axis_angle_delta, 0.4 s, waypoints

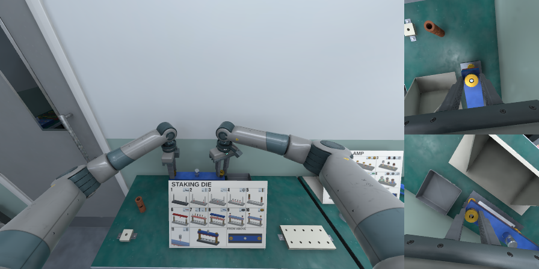R 652 -106 982, 1 0 -100, -44 90 -1, 33. L 658 149 977, 1 1 -100, 100 -2 1, 43. Base. Camera 146 0 1555, 84 -1 -55, -1 -100 0

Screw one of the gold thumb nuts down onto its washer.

right position: -0.2 -0.1 -0.3; rotation: -0.64 0.76 -0.12 0.5; gripper: 2.9
left position: 0.1 0.3 0.0; rotation: -0.61 0.79 0.00 0.8
base: 0.0 0.0 0.0
